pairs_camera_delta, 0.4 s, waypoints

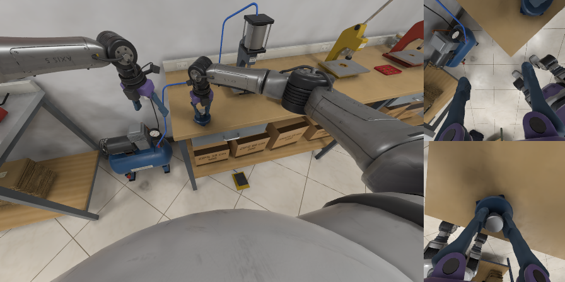R -45 -129 670, -4 52 85, 92 -31 23, 24. L -224 -117 538, 4 50 86, 96 23 -18, 100. Camera 508, 0 -59 -80

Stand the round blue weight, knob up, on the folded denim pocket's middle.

R: position x=+1 y=+1 z=+1 rotation rx=+0.1 ry=+0.0 rz=+0.0 grip=+40 | L: position x=+0 y=+0 z=+0 rotation rx=+0.0 ry=-0.1 rz=+0.1
